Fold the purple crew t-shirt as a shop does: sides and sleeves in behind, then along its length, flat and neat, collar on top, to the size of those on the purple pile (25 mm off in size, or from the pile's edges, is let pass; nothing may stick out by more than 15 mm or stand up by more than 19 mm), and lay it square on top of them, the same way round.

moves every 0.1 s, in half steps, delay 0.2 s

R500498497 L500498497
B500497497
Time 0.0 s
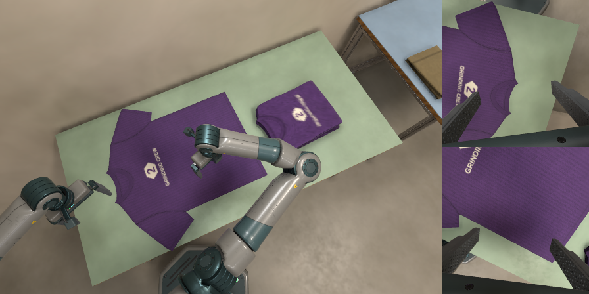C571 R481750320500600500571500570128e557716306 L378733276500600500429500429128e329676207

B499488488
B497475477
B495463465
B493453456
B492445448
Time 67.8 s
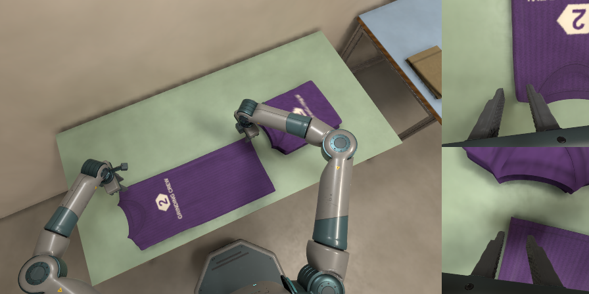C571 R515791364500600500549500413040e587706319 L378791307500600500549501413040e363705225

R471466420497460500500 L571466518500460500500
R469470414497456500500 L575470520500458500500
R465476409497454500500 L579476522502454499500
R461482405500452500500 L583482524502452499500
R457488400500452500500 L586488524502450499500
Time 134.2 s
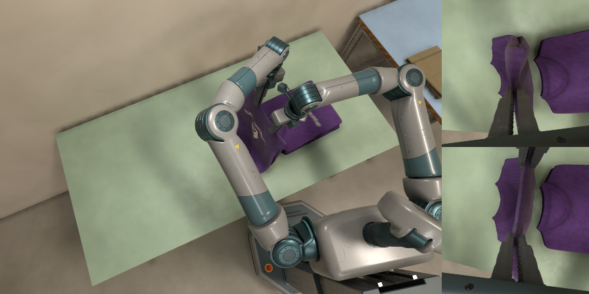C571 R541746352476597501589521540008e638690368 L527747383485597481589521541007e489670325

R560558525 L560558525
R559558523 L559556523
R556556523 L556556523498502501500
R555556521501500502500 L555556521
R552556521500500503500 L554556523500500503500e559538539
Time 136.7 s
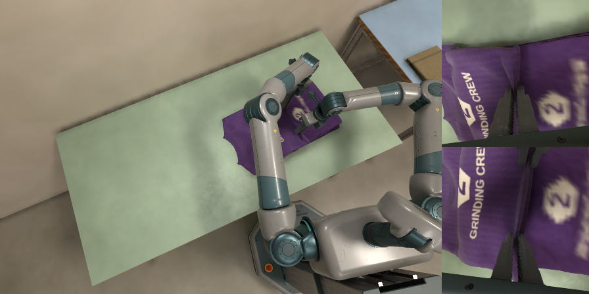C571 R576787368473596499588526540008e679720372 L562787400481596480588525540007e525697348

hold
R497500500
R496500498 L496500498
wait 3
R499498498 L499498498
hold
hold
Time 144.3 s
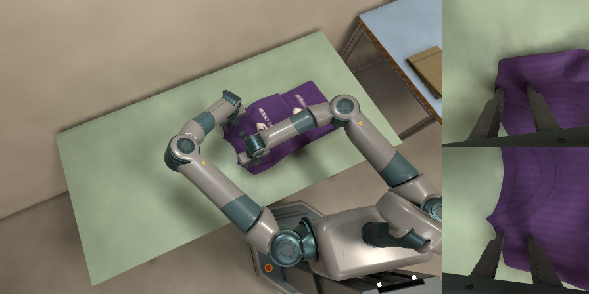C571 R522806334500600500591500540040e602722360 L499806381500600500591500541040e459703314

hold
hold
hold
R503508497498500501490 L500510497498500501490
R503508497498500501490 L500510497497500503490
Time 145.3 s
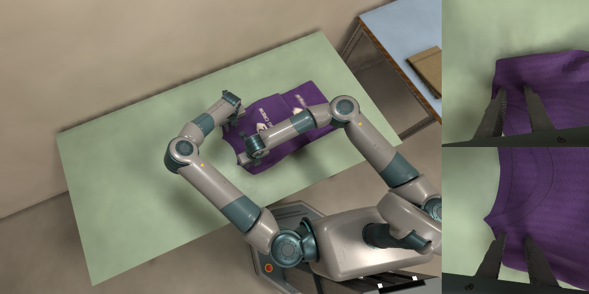C571 R522807334501600500591499541034e601722359 L499807381501600501591499541033e458706314

R500506497500500503503
L499510496
R502508499
R502508499498500501490 L499510496500500503492
R502508499498500501490
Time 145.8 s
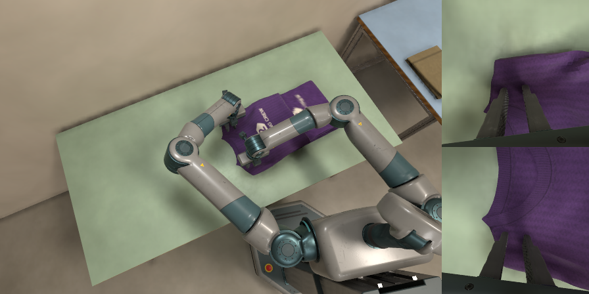C571 R522807334500600501591499541027e601722359 L499807381501600501591499541026e458706314

R502508499498500501496
L496510495497500503500
R502508499498500501492 L496510495497500503493
hold
hold
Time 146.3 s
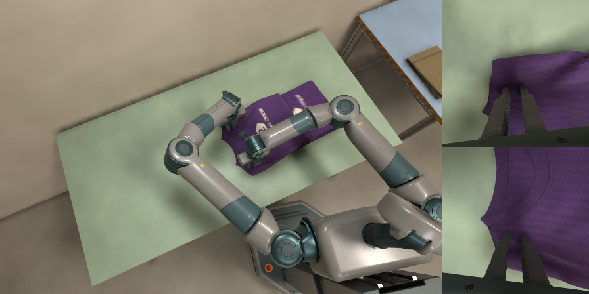C571 R523807334501600500591499541019e601722359 L499807381501600501591498541012e458706313

hold
R500508497500500503496 L498510494497500503495
hold
R500508500500500503495 L498510494497500503495
hold
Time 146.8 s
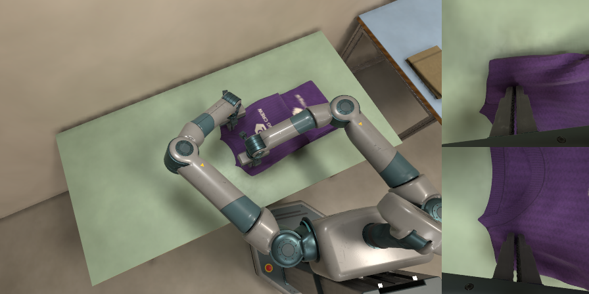C571 R523807334500600500591500541006e601722359 L499807381501600501591499540005e458706314

R500508500500500500500
hold
hold
hold
R502496499 L497500497
R502486499 L497488497
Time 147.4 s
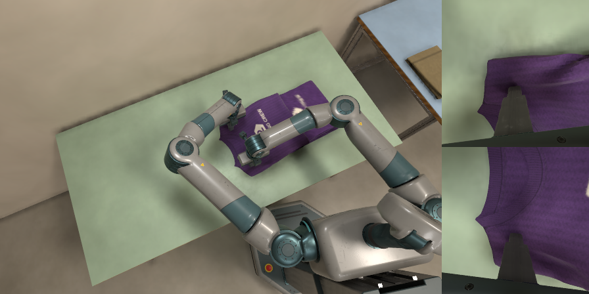C571 R523807334500600500591499541000e601722359 L499807381501600501591499540000e458706314

R502476499 L499478496
R502470499 L499472496
R502468499498504501500 L502470496500502500500
R502474496498508501514 L503474497500508500514
R503482497500520500508 L504480499500520500508
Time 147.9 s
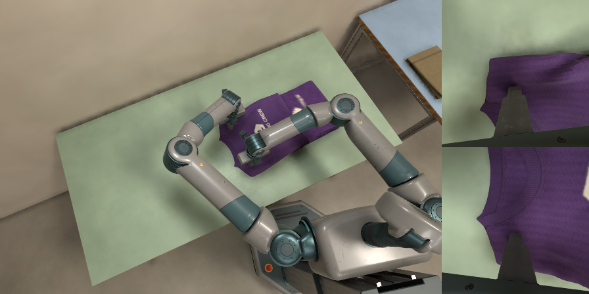C571 R522804334500600500591500541000e602721360 L498804381500600500591500541000e458705313

R503488497500532500500e499484498 L503486500500532500509
R504490499500540500506e500490500 L501488502500540500500
R504490499500546500511e500492500 L501490502500546500511
R506492498500548500500e500496500 L503492503501548502500
R509494498500550500505 L503494503501550502505
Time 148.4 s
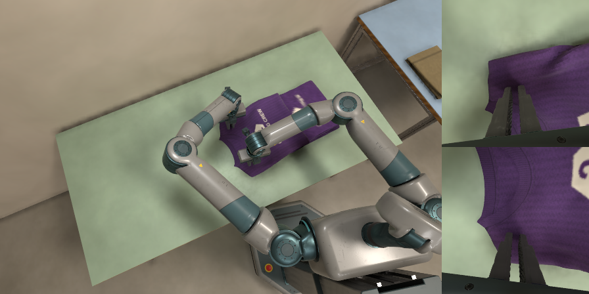C571 R523801334500600500597500525017e602718360 L499801381500600500597500525017e457703313

R509494498501550502500 L504494505500550500500
R509494498500552500506 L504494505500552500506
R510494497500552500500 L504494505500552500500
R510496497500552500505 L502496506500552500505
R510498497500552500500 L502496506500554500500e505502506
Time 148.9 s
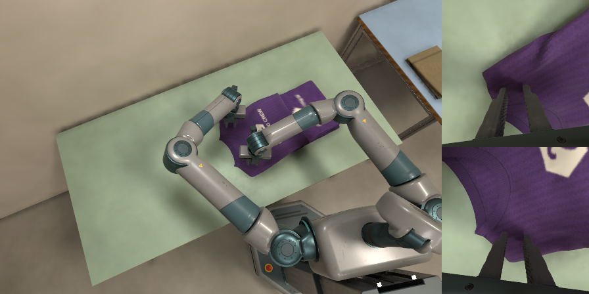C571 R524800334500600500600500491028e603716360 L499800382500600500600500491028e458704313

R509498498500554500504 L502498506500554500504
R509498498500554500500 L504498505500554500500
R509498498500554500504 L504498505501554502504
R509500498500554500500 L504500505500554500500
R509500498500554500503 L502498506500554500503
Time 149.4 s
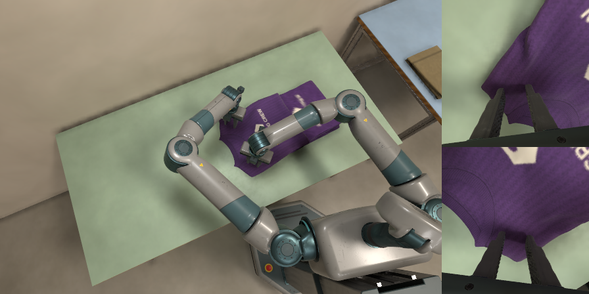C571 R525799334500600500590500457041e604715361 L499800383500600500590500457041e458705314

R510500499501554502500 L502500506500554500500
R510500499501554502504 L502500506500554500504
R509500498500554500500 L504500505501554502500
R509502498500554500500 L503500503500552500500
R507502496500552500500 L504502502500552500500
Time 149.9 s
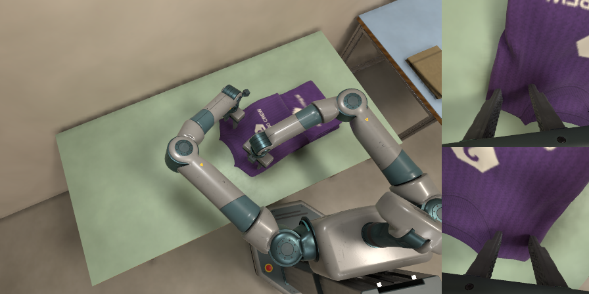C571 R526800334500600500572500430048e605714361 L499800385500600500572500430048e458706314

R506502498500550500504 L501502502500550500504e505502506
R504504499500536500500 L503502500500538500500
R504504499500522500500 L503502500
R503506497 L503504500
R502508499 L502508499
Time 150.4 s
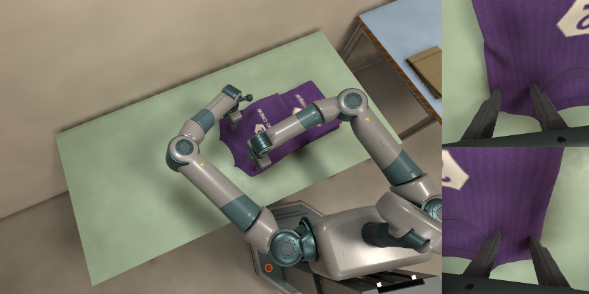C571 R527800334500600500543500410052e605714361 L499801385500600500543500410052e459707315

R502512499 L502512499
R502512499 L502512499
R502514499 L503514497
R502514499 L503514497
R502516499 L503516497
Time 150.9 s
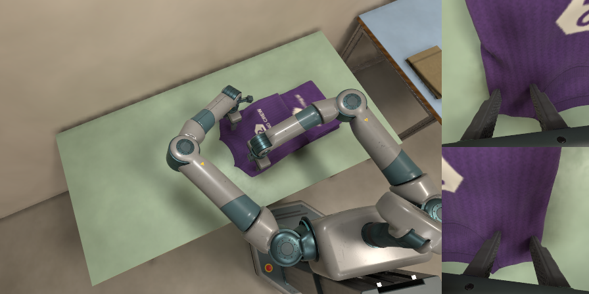C571 R527803334500600500541500409052e605715361 L499803386500600500541500409052e459708315

R503516497 L502516499
R503518497 L500516497
R503516497 L500516497
R502512499 L500512497
hold
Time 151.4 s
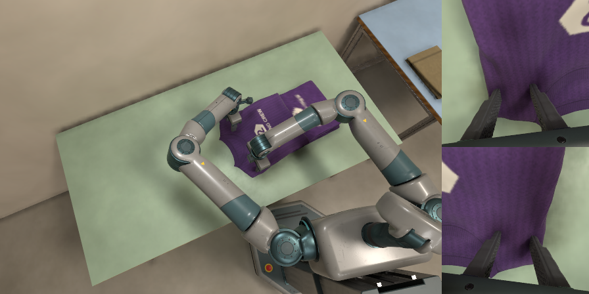C571 R528806334500600500541500409052e605717361 L500806385501600500541500409052e459710316

hold
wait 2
R502504499 L500506497
R502502499500500500493 L500504497500500503493
hold
hold
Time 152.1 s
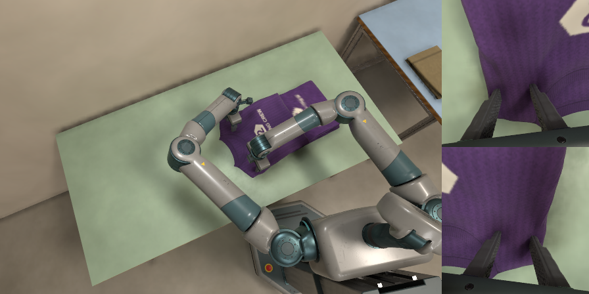C571 R527806334500600500541500409052e605718361 L500806385501600500541500409052e459710316

hold
R502504499501500502495 L500504500500500500495
hold
hold
hold
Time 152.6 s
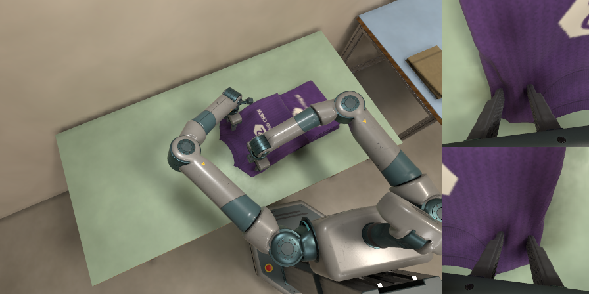C571 R527806334500600500541500409041e605718361 L500806385500600500541500409041e459710316

hold
R502504499500500500494 L500504497501500502494
hold
hold
hold
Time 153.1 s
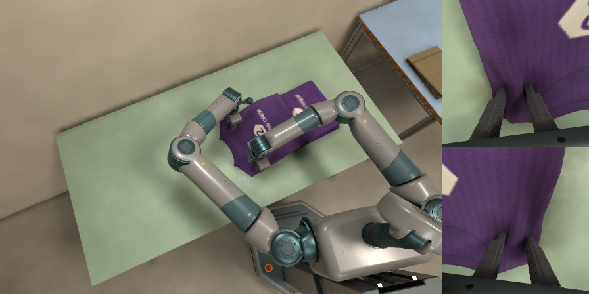C571 R527806334500600500541500409036e605718361 L500806385501600500540500409036e459710316

hold
R504504499500500500493 L500504500500500500492
hold
hold
hold
R502504499500500500494 L500504500500500503495
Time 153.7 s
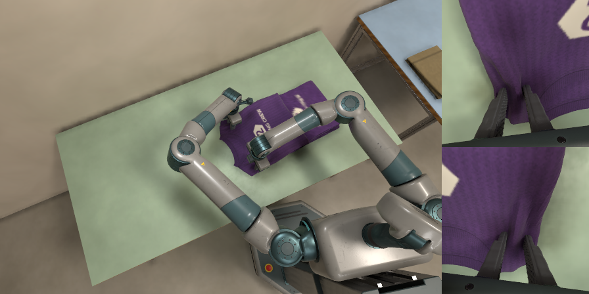C571 R527806334500600500541500409030e605718361 L500806385501600500540500408030e459710316

hold
R503504497
hold
R503504497498500501493 L499506498500498500493
hold
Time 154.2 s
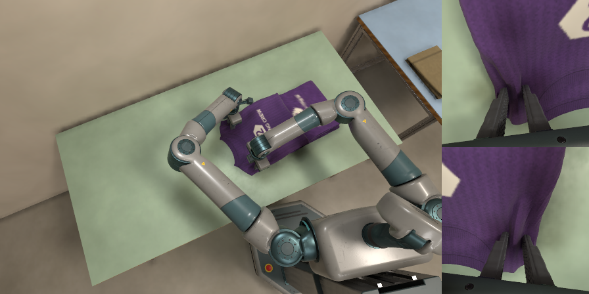C571 R527806334500600500541500409026e605718361 L500806385500600500540500408026e459710316

R503504497498500501490 L500506500500500500490
R503504497500500500490 L500504500501500502490
R503504497500500500492
hold
R505506496499500498497 L498506501501500502495
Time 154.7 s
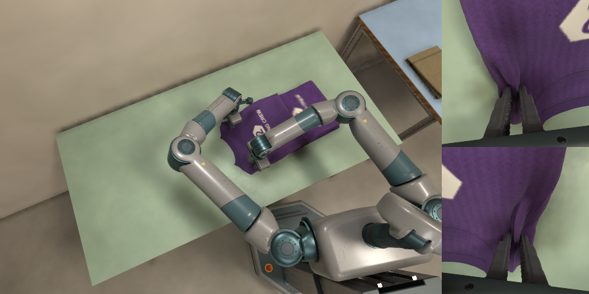C571 R527806334499600500541501409016e605718361 L500806385501600499540499409015e459710316

hold
R505506496499500498493 L498506501501500502494
hold
hold
hold
